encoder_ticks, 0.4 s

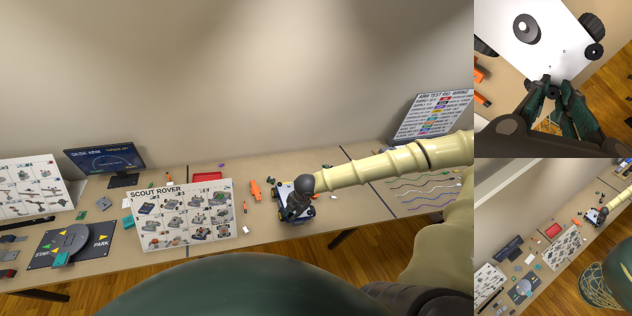R joints 103 63 34 129 63 53 -43, 469 -331 866, 1 1 -100, -91 -42 -1, 21. Torso joints 825. Base. Camera 129 -15 1673, 66 -12 -74, -18 -98 0
3219,2770,2436,3519,2760,2646,1562,21,825,0,0,2048

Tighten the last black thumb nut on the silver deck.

3153,2810,2523,3518,2764,2684,2088,11,824,0,0,2048
